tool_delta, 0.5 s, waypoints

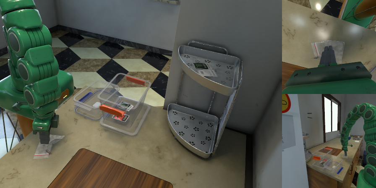R -306 639 570, -14 99 -2, -9 1 100, 1. Camera 669, 4 58 81, 100 -7 0

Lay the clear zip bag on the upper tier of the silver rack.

R511500423500500500499
